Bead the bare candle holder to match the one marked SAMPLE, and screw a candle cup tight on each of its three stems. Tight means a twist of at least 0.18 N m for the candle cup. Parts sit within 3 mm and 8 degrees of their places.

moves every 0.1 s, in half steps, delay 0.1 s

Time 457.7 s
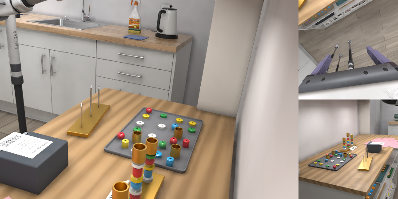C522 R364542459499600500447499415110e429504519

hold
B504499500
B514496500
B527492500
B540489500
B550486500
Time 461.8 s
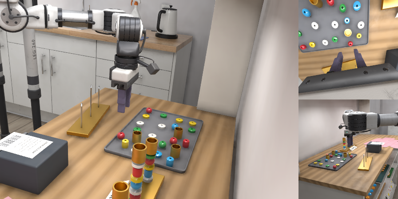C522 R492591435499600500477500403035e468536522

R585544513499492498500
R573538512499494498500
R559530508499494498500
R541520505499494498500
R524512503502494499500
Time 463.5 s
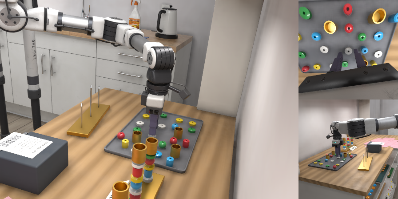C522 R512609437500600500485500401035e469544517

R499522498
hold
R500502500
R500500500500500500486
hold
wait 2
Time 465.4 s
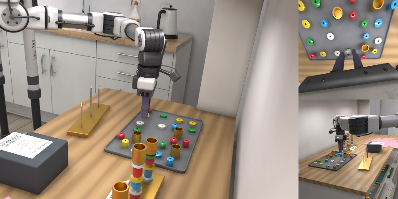C522 R500594446501600500485500401025e464537533

R420466570
R420464570e450490578
R421466571e448494575
R421466571
R423466568
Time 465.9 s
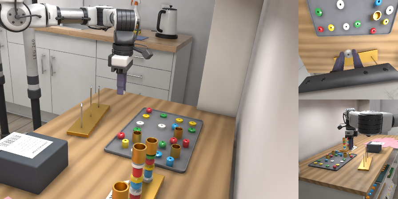C522 R479584465501600500485500401025e449533554

R427468563
R439474552
R453480542
R468486529
R480492518e475478516
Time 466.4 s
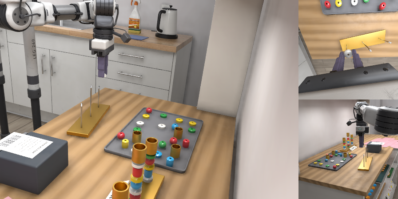C522 R463577480500600500485500401025e435531566

R490496508e484468509
Re492472502
R500500500
hold
hold
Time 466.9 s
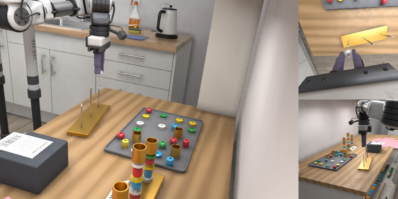C522 R461576481500600500485500401025e433526567

hold
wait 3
R500514500
R503532501
R503544501
R502548499
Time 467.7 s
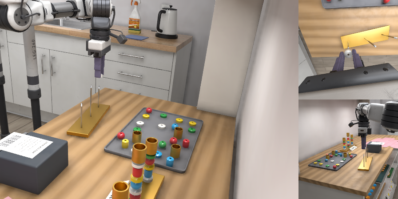C522 R461582481500600500485500401025e433529567

R500538500
R500530500
R500532500
R500540500
R500554500
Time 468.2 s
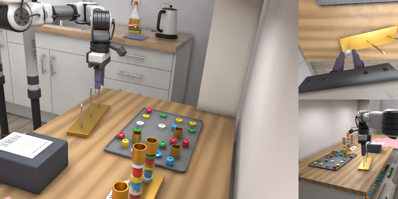C522 R462592481500600500485500401025e433534568

R500566500
R500564500
R499554498
R499540498
R500526500
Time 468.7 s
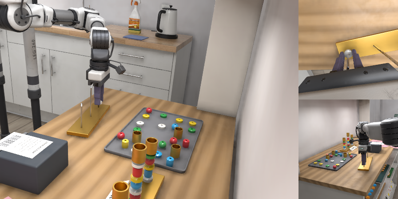C522 R462607481500600500485500401025e433541567

R500512500
hold
hold
R500500500500500500514
R500500500500500500510
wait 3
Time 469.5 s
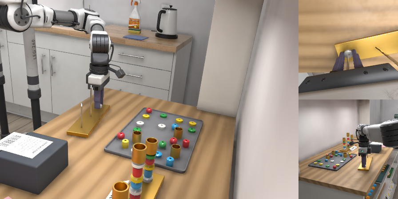C522 R461609481500600500485500401035e433542567

hold
R500496500
R500484500
R500466500e500488500
R500440500e499474503
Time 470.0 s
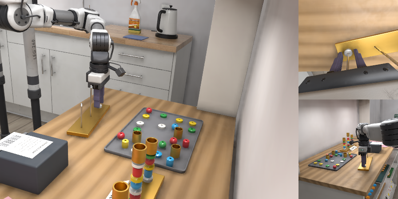C522 R462605481500600500485500401035e433540567

R500418500e502460499
R501412497
R507420492500500500495
R526446472
R543474449
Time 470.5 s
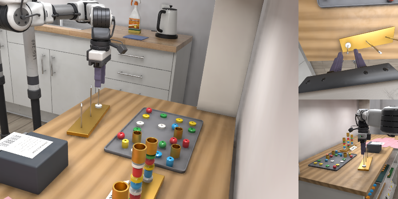C522 R464585479501600500485500401030e436530565

R558500431
R565514423
R567524419
R567530419
R567532419
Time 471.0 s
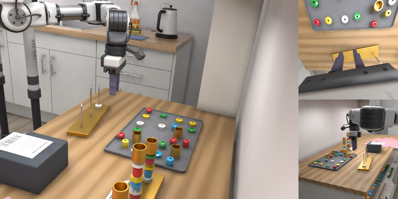C522 R480589458499600500485500401030e456530545

R567530419
R566530420e548526417
R567532422
R567534422
R564530426
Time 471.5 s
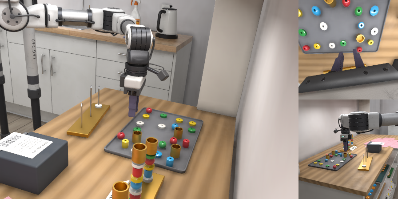C522 R498597437499600501485500401030e468535522

R554524436
R543520449
R531516465
R521510479
R510504490
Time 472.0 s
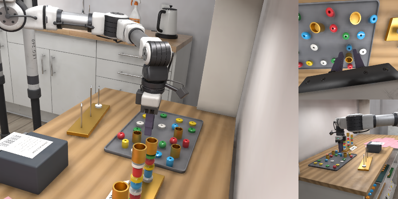C522 R508602425499600500485500401030e472538507

hold
hold
hold
hold
R500514500
R500528500
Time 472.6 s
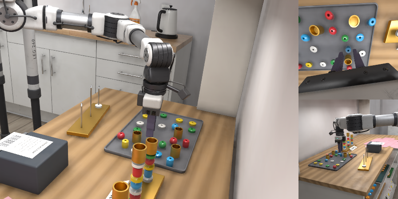C522 R509603424500600500485500401030e472538507

R500536500
R500536500
R500528500
R500518500
R500508500
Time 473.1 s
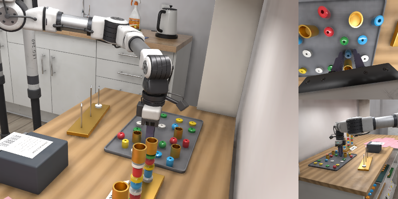C522 R509611424500600500485500401030e472542506

hold
hold
R500500500500500500486
hold
hold
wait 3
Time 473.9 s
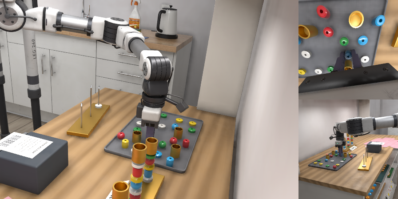C522 R509611424500600500485500401020e472542506

hold
hold
R500486500
R498468501
R493448508
R485436518
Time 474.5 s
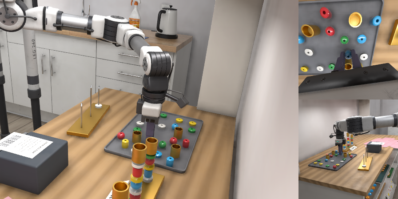C522 R508605425500600500485500401020e472539508

R466440542
R448452563
R439462575e472488591
R435470577
R435472577
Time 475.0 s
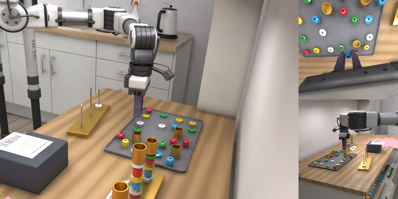C522 R495592441501600500485500401020e466533527

R434470580
R434472580
R434474580
R433472578
R435472577
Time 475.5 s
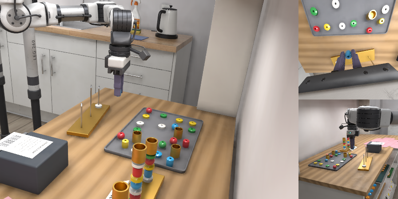C522 R478584462501600500485500401020e453529550

R438474573
R444476568
R453480556e442502553
R463484545
R474490532
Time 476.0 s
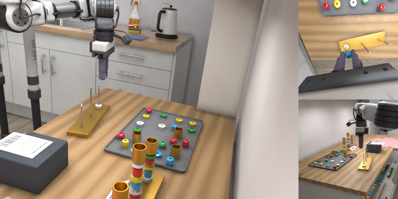C522 R464578479501600500485500401020e436527565

R485494518
R493496508
R497498504
hold
hold
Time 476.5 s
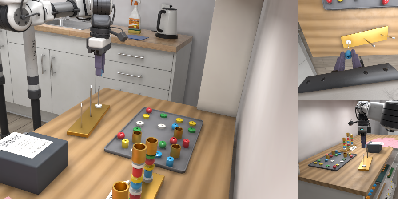C522 R462577481500600500485500401020e433527567

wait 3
R500516500
R500534500
R500542500
R500540500
R500534500
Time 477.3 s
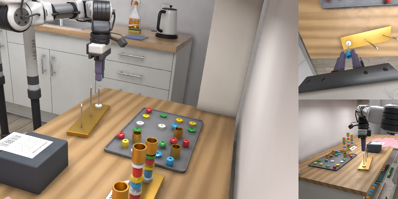C522 R462584481500600500485500401020e433531567

R500530500
R500542500
R500558500
R500566500
R500560500
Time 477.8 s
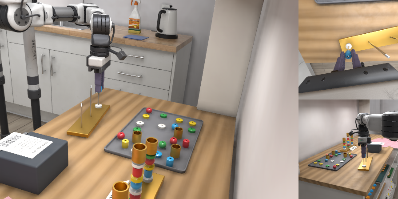C522 R462597481500600500485500401020e433537567

R500544500
R500528500
R500514500
hold
hold
